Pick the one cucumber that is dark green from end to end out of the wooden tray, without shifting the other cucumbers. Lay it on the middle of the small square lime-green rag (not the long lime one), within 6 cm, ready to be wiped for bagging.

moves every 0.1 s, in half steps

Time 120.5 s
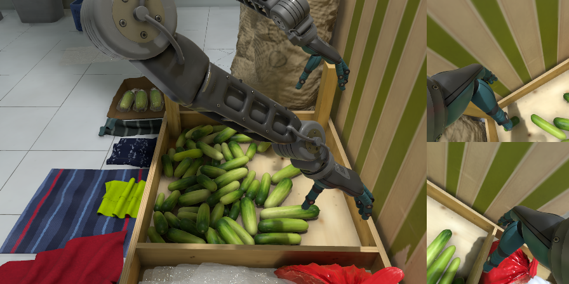C538 R562643373500600500600500496096t515488623i521606624m504606625r487607622e472534356 L570615456500600500400500504096t515512623i521394624m504394625r487393622e499552535

hold
hold
Ri501500500r500489501
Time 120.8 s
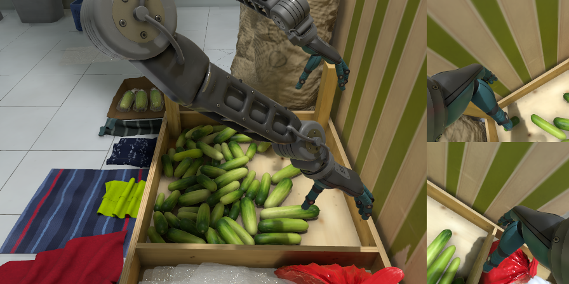C538 R562643373500600500600500496096t515488623i521606624m504606625r487606622e472534356 L570615456500600500400500504096t515512623i521394624m504394625r487393622e499552535

Ri502500500m501500500r500458494
Ri502500500m502500500r502437467
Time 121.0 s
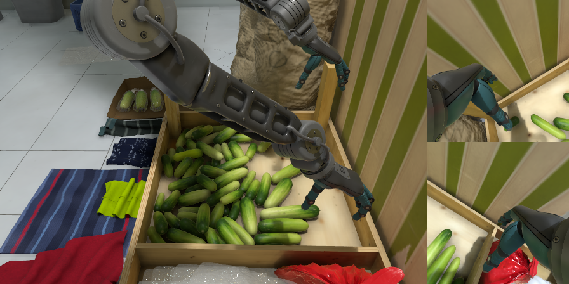C538 R562643373500600500600500496096t515488623i523605624m505606625r487575619e472534356 L570615456500600500400500504096t515512623i521394624m504394625r487393622e499552535

Rr503451448
Rr502480459
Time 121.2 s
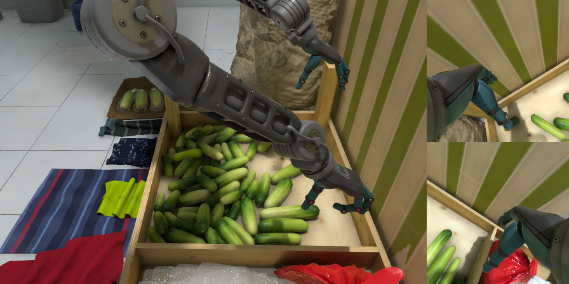C538 R562643373500600500600500496096t515488623i523605624m506606625r490540580e472534356 L570615456500600500400500504096t515512623i521394624m504394625r487393622e499552535

Rr501497481
Rr500499493
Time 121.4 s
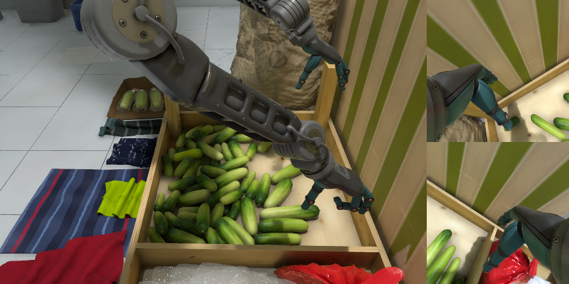C538 R562643373500600500600500496096t515488623i523606624m506606625r490540571e472534356 L570615456500600500400500504096t515512623i521394624m504394625r487393622e499552535

Rt500501500i500499500m500499500r500500495
R498502504500504500500t500512501i500485501m500488500r500501496 L492498501
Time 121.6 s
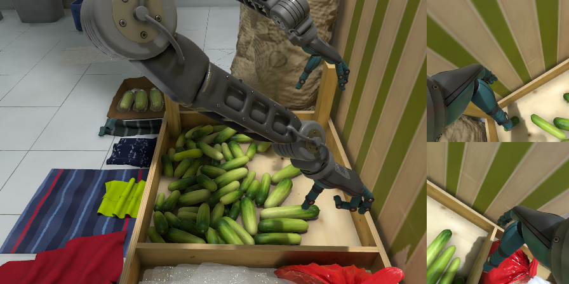C538 R562643373500600500600500496096t515488623i523605624m506606625r490539568e472534356 L570615456500600500400500504096t515512623i521394624m504394625r487393622e499552535

R493504511500512500500 L482494500
R488508523500522502500t500514501i501488500m500488500 L466488502
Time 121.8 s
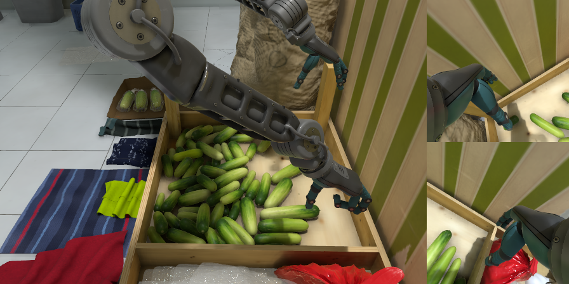C538 R561643374500600500600500491079t515499624i523591625m506595625r490540566e471535359 L568615456500600500400500504096t515512623i521394624m504394625r487393622e498552535

R483510532500530502500t500505500m500495500 L454482505
R480512536500534502500t500505500m500495500 L442480506
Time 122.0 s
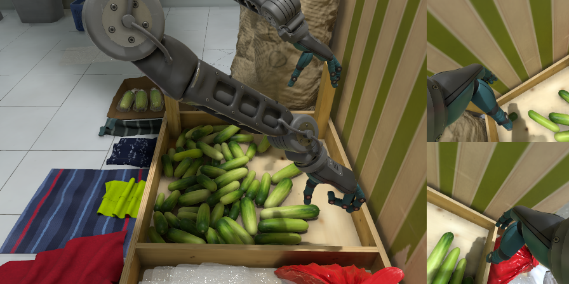C538 R559644377499600501598501480072t515503624i524589625m506591625r490540566e468538366 L563613456500600500400500504096t515512623i521394624m504394625r487393622e495551536

R478514539500538502500t500505500i500497500m500498500 L438476506
R480516536500538502500t501515500i499492500m500493499r500500498e477524603 L434476503
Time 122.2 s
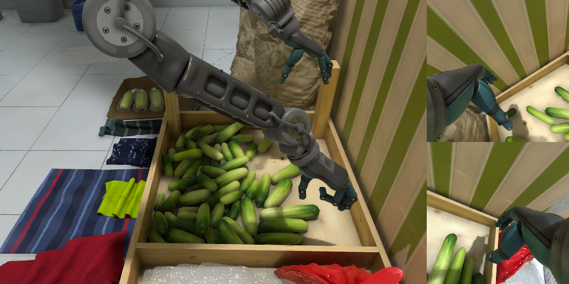C538 R557646381498600501594502467066t515507624i524587625m506590625r490540566e464541376 L557610457500600500400500504096t515512623i521394624m504394625r487393622e491550538

R482516536500538502500t500505500i499497500m500497500r500500499e487518590 L432476501
R482516536500538502500t500496500i500503500m501500500r500500501e494512575 L430478501
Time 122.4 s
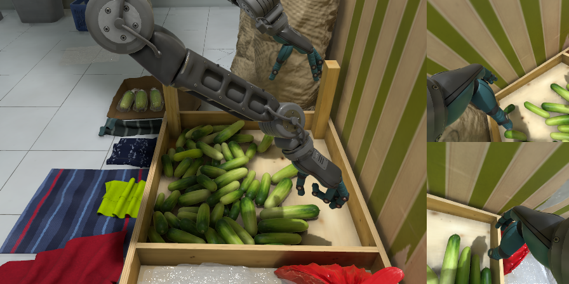C538 R555647385498600502589503455057t515513625i523584625m506586625r490540565e463543385 L550608457500600500400500504096t515512623i521394624m504394625r487393622e486549540

R482514536500538502500e499510566 L432476499
R482514538500538502500m500501500r500500501e502508558 L430478501
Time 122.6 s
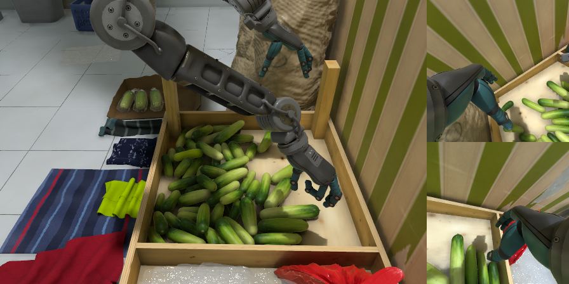C538 R553649389497600503582504443066t515507625i524587625m507588625r490540566e463544392 L543605457500600500400500504096t515512623i521394624m504394625r487393622e482548541

R484514538500538502500e507508550 L432478501
R484514538500536502500e510506539 L438480503
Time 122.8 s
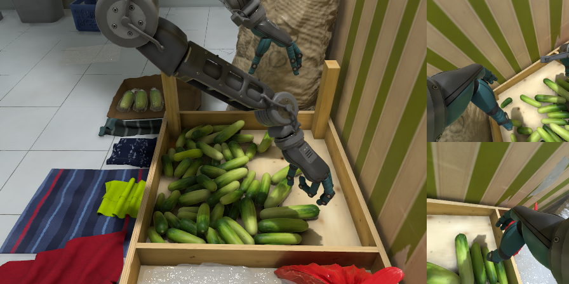C538 R551650392497600503574504433067t515506625i524588625m506588625r490540566e463544397 L536603457500600500400500504096t515512623i521394624m504394625r487393622e478546543

R483512534500536502500e511506529 L448482501
R487508528500530502500e508504519 L460486500
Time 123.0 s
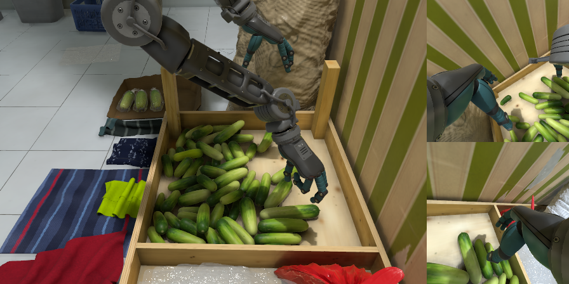C538 R550652396497600504565505424067t515506625i524588625m506588625r490540566e464545401 L531602457500600500400500504096t515512623i521394624m504394625r487393622e475545544

R490506519500522500500e505504512 L472490499
R493502511500512500500e503500506 L484492498
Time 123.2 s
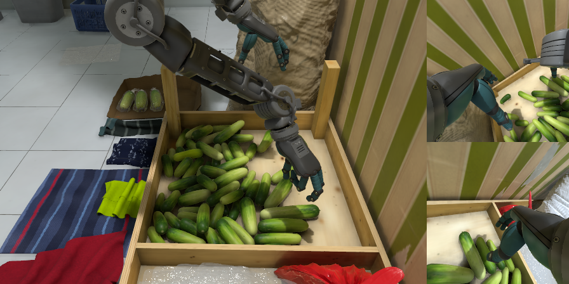C538 R549652398497600504560505420067t515506625i524588625m506588625r490540566e465545402 L528601457500600500400500504096t515512623i521394624m504394625r487393622e474544545

R496502504
hold
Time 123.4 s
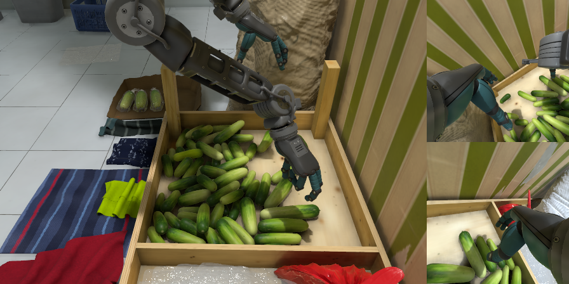C538 R548652398497600504559505420067t515506625i524588625m506588625r490540566e465545402 L528600457500600500400500504096t515512623i521394624m504394625r487393622e473544545

hold
hold
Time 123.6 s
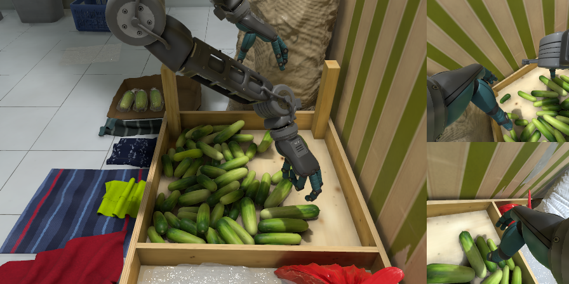C538 R549652398497600504559505420067t515506625i524588625m506588625r490540566e465545402 L528600457500600500400500504096t515512623i521394624m504394625r487393622e473544545

B500500501
B500500505
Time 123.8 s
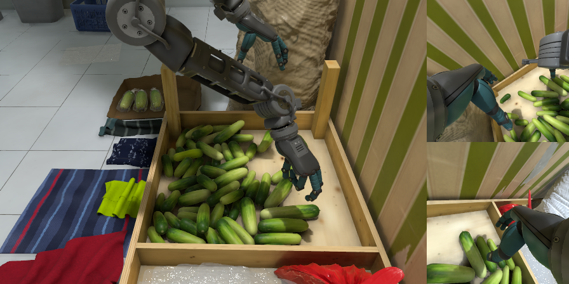C538 R549652398497600504560505420067t515506625i524588625m506588625r490540566e465545402 L528600457500600500400500504096t515512623i521394624m504394625r487393622e473544545

B500500514
B499500525
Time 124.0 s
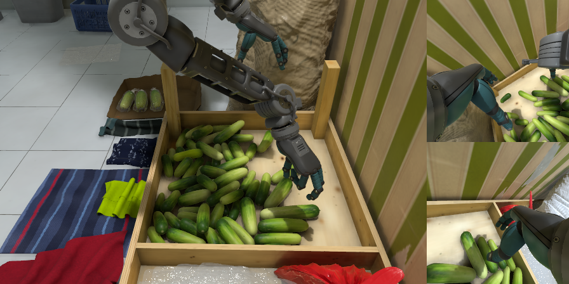C538 R550652399497600504561505421067t515506625i524588625m506588625r490540566e466545402 L528600458500600500400500502096t515512623i521394624m504394625r487393622e472544545

B499500535
B498500544
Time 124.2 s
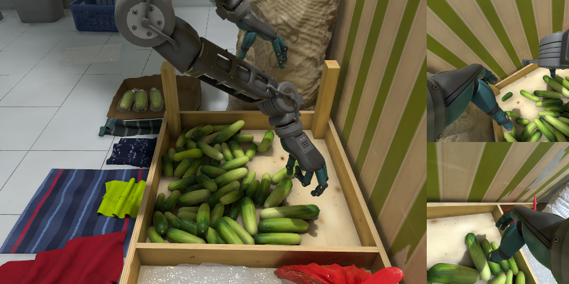C538 R553652402497600504565505425067t515506625i524588625m506588625r490540566e469545401 L528600460500600500400500496096t515512623i521394624m504394625r487393622e468544544

B498500553
B498500561
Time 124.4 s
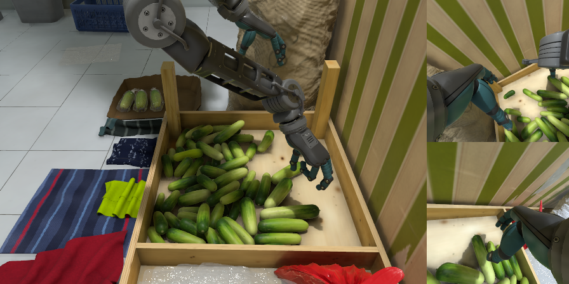C538 R557652407497600503571505430067t515506625i524588625m506588625r490540566e473545399 L528600463500600500401500489096t515512623i521394624m504394625r487393622e462544542

B498500569
L500500500 B498501575
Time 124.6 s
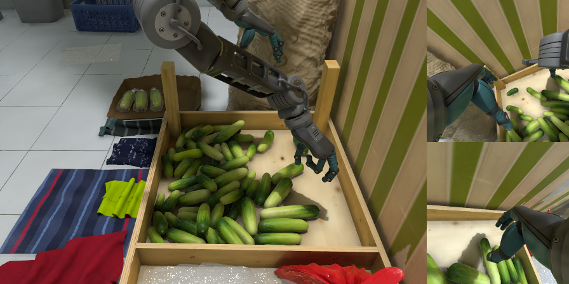C538 R562652414496600503578505437067t515506625i524588625m506588625r490540566e479545398 L527600466500600500402500479096t515512623i521394624m504394625r487393622e454544539

B497501580
B497501583
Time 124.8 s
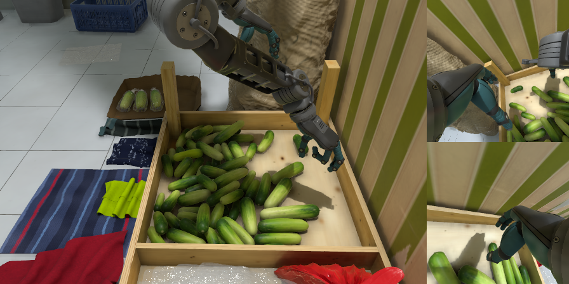C538 R567652423496600503584505446067t515506625i524588625m506588625r490540566e485545397 L526600471500600500405500468096t515512623i521394624m504394625r487393622e446544535

B497501586
B498501588
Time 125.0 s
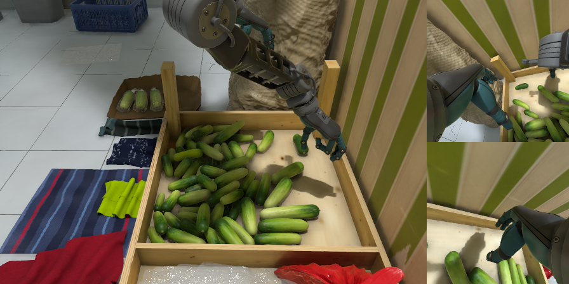C538 R570652433496600502590505457067t515506625i524588625m506588625r490540566e493545397 L524600475500600500410500457096t515512623i521394624m504394625r487393622e437544529

B497501588
B497501587
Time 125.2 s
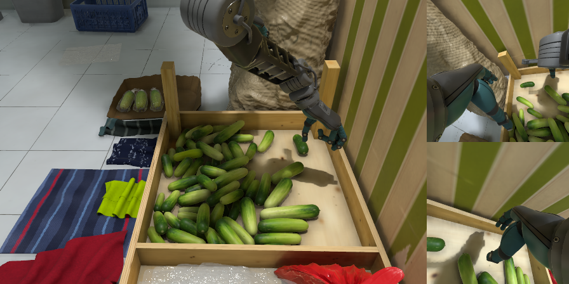C538 R573652443495600501595505468067t515506625i524588625m506588625r490540566e500545398 L522600479500600500416500446096t515512623i521394624m504394625r487393622e429544522

B497502585
B498502582
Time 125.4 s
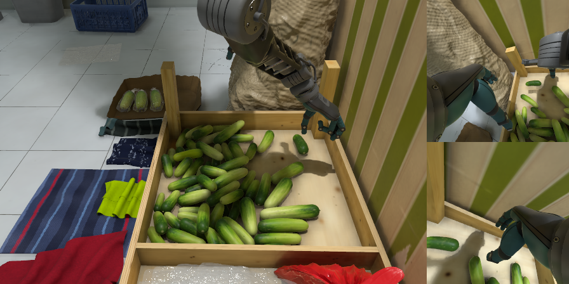C538 R574652450495600501597505477067t515506625i524588625m506588625r490540566e507545400 L520600482500600500421500439096t515512623i521394624m504394625r487393622e421544514

B498502577
B499501571
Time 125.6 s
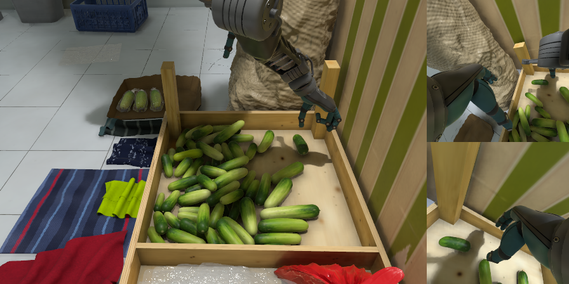C538 R574652460495600501599505488067t515506625i524588625m506588625r490540566e514545403 L517600486500600500428500430096t515512623i521394624m504394625r487393622e416544507

B499501565
B499501557
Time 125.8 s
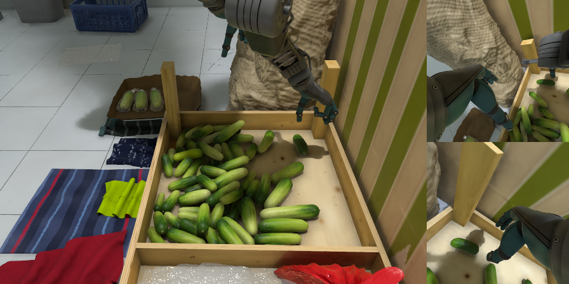C538 R574652470495600500600505499067t515506625i524588625m506588625r490540566e519545406 L514600489500600500437500423096t515512623i521394624m504394625r487393622e412544500

B499501549
B499501540
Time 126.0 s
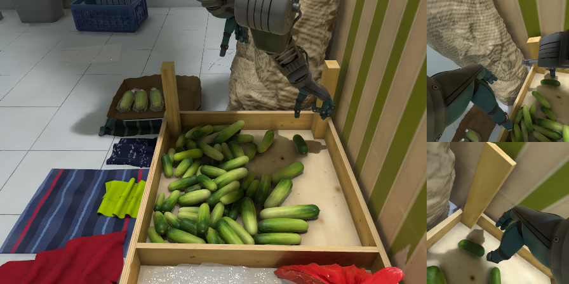C538 R573652476495600500600505506067t515506625i524588625m506588625r490540566e523545408 L512600491500600500442500419096t515512623i521394624m504394625r487393622e409544494

B499501530
B500501520
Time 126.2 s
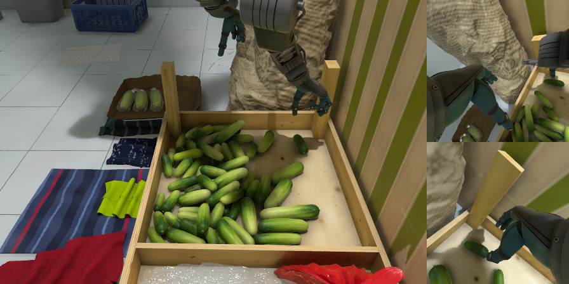C538 R572652479495600499599505510067t515506625i524588625m506588625r490540566e525545410 L510600492500600500445500416096t515512623i521394624m504394625r487393622e407544491

B500500510
hold
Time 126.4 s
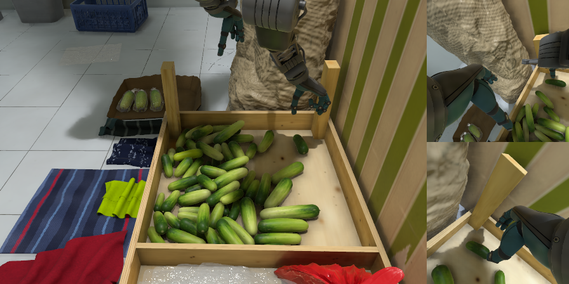C538 R572652481495600500599505511067t515506625i524588625m506588625r490540566e526545411 L510600492500600500446500416096t515512623i521394624m504394625r487393622e407544489

hold
hold
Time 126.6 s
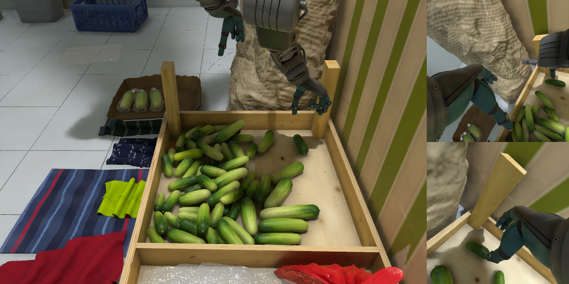C538 R572652480495600499599505511067t515506625i524588625m506588625r490540566e526545410 L510600492500600500446500416096t515512623i521394624m504394625r487393622e407544489

hold
hold
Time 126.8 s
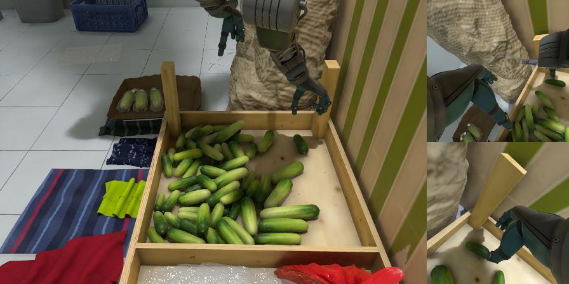C538 R572652480495600500599505511067t515506625i524588625m506588625r490540566e526545410 L510600492500600500446500416096t515512623i521394624m504394625r487393622e407544489

hold
hold
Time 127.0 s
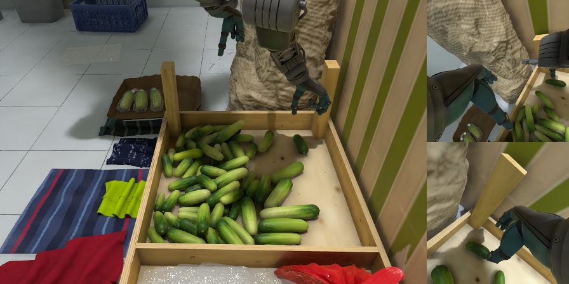C538 R572652480495600500599505511067t515506625i524588625m506588625r490540566e526545410 L510600492500600500446500416096t515512623i521394624m504394625r487393622e407544489

hold
R500508500e500508500 L500508500e500508500
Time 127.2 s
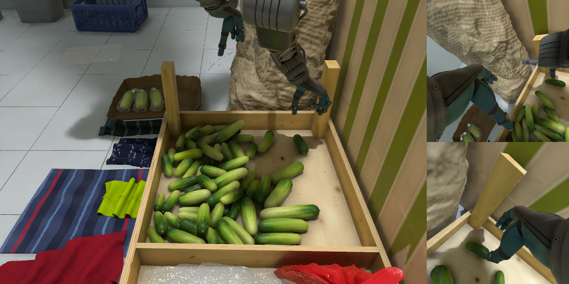C538 R572652480495600500599505511067t515506625i524588625m506588625r490540566e526545410 L510600492500600500446500416096t515512623i521394624m504394625r487393622e407544489

R500522500e500522500 L500522500e500522500
R500532500e500534500 L500532500e500534500
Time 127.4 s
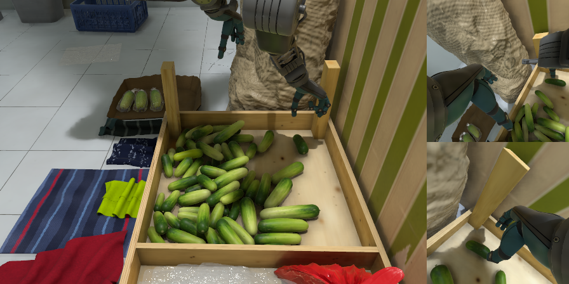C538 R572655480495600500599505511067t515506625i524588625m506588625r490540566e526547411 L510603492500600500446500416096t515512623i521394624m504394625r487393622e407546489

R500532500e500532498 L500530500e500534500
R500520500e500520500 L500518500e500520500
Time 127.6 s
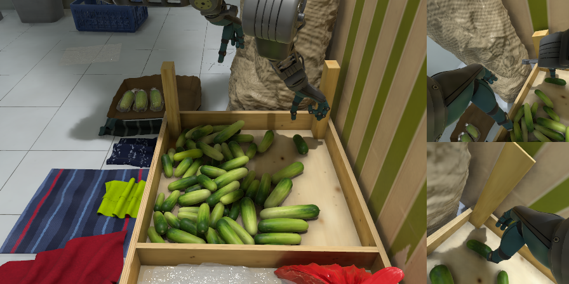C538 R572658480495600500599505511067t515506625i524588625m506588625r490540566e526551410 L510606492500600500446500416096t515512623i521394624m504394625r487393622e407549489

L500508500
hold
hold
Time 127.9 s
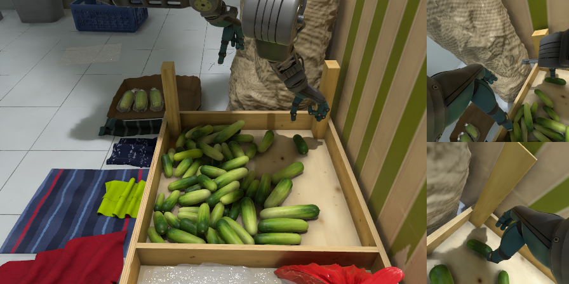C538 R572658480495600500599505511067t515506625i524588625m506588625r490540566e526552410 L510606492500600500446500416096t515512623i521394624m504394625r487393622e407550489

hold
R500518500e519506504
